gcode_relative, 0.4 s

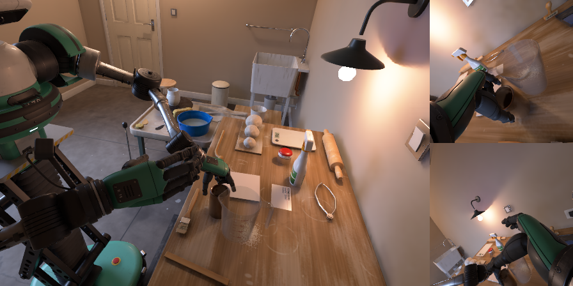R 536 -120 388, 10 97 -22, 94 -2 34, 96, tips 15 -12 123, 21 106 124, 4 106 125, -13 107 122, -28 104 102. L 615 99 105, 13 4 -99, -94 -31 -14, 56, tips 15 1 126, 15 -95 126, 6 -44 74, -10 -40 66, -21 -39 59. Camera 699 -485 684, -16 82 -55, 97 22 6

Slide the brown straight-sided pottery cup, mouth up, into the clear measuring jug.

T2 G91 G1 X-0.6 Y0.4 Z-9.9 A0.0 B0.0 C0.0 S41.6
T2 M100 (thumb) -0.9 -8.8 -1.1
T2 M100 (index) 0.1 10.4 -1.3
